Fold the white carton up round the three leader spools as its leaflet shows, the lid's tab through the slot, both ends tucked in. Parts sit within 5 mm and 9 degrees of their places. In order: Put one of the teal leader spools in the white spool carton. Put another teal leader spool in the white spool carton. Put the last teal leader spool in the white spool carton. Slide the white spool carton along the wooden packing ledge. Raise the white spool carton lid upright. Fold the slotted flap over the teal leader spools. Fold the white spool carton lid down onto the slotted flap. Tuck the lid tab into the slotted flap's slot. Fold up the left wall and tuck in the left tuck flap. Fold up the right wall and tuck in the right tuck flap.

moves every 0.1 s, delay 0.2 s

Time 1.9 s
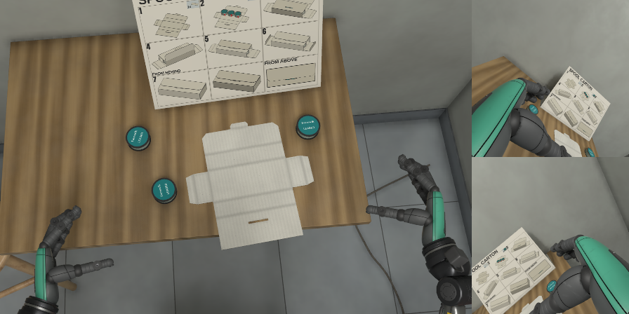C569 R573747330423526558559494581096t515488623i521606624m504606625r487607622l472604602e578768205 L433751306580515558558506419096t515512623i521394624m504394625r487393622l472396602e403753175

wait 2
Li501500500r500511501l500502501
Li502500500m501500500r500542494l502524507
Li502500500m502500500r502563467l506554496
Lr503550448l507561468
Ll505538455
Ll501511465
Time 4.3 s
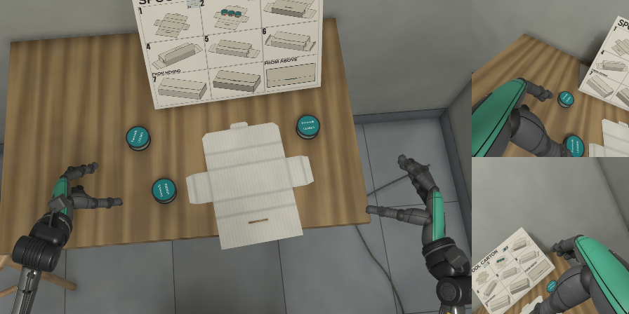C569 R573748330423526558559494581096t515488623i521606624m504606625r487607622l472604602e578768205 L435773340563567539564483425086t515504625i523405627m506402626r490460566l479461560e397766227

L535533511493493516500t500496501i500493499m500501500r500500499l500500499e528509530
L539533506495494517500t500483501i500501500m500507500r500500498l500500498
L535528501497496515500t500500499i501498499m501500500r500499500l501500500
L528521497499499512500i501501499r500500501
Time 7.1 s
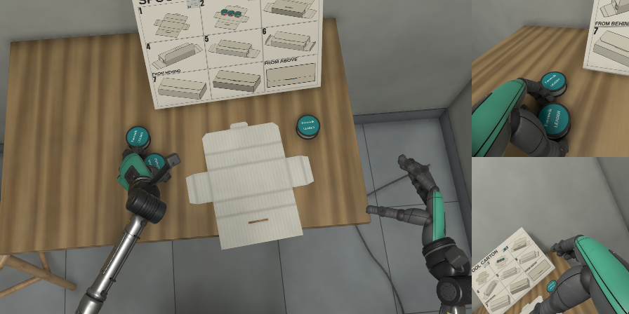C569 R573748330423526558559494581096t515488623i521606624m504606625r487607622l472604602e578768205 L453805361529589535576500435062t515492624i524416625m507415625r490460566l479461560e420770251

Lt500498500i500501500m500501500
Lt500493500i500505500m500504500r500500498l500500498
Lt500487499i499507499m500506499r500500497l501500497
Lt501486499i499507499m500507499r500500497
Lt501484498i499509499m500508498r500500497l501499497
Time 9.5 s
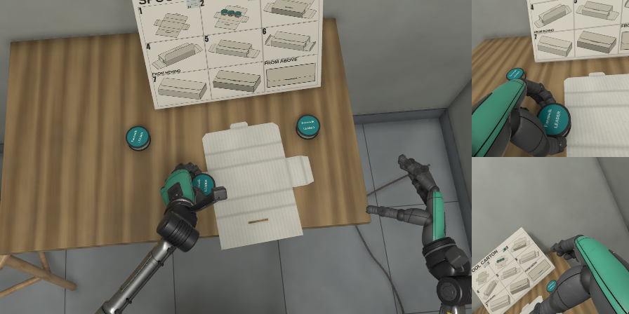C569 R573748330423526558559494581096t515488623i521606624m504606625r487607622l472604602e578768205 L485793343540589522549500413052t515488624i524421625m507421625r490458556l478459551e422772248

hold
L500500500
hold
B501499499
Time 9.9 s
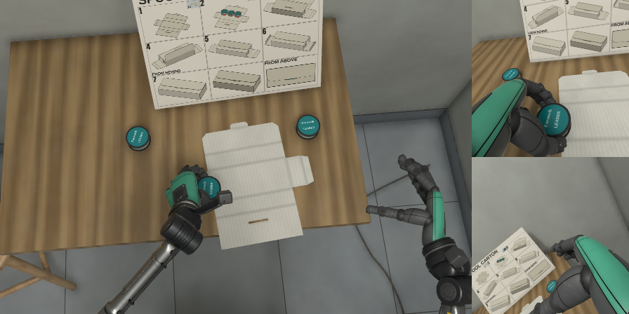C569 R573748330423526558559494581096t515488623i521606624m504606625r487607622l472604602e578768205 L485793342540589522548500412052t515488624i524421625m507421625r490458556l478459551e422772248

B502497499
B504495498
B505494497
B505494497
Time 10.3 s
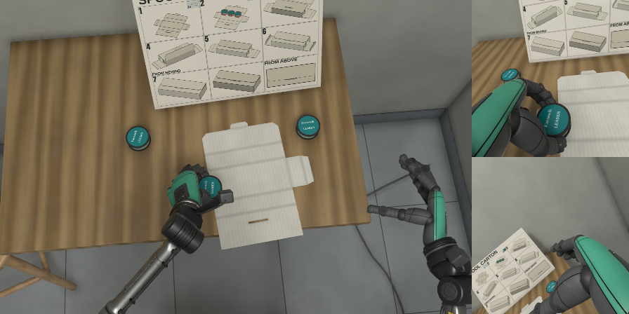C569 R574747331423526558559494581096t515488623i521606624m504606625r487607622l472604602e579768205 L487793343540589521547500412052t515488624i524421625m507421625r490458556l478459551e423772249

B505493497
B506493496
L500499500 B507492496
B507492496
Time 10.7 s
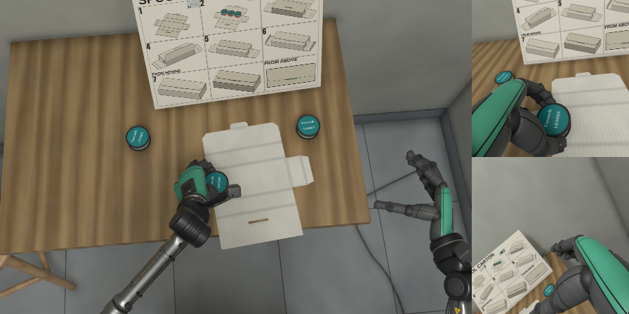C569 R578747333423526559560494580096t515488623i521606624m504606625r487607622l472604602e582768207 L491793346540589521546500411052t515488624i524421625m507421625r490458556l478459551e426772253

B506492497
B506493497
B505494497
B504495497
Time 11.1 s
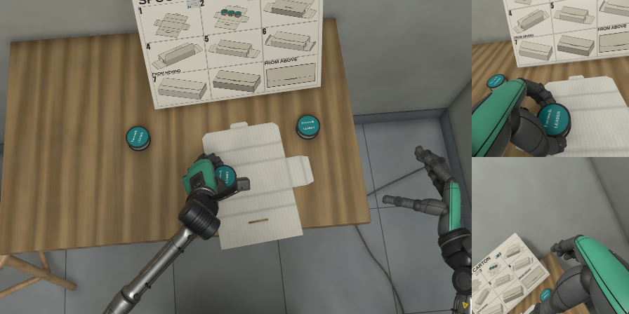C569 R582748335424526560560494579096t515488623i521606624m504606625r487607622l472604602e585768210 L495793350540589521546500411052t515488624i524421625m507421625r490458556l478459551e430772256

B503496498
B502497499
hold
hold
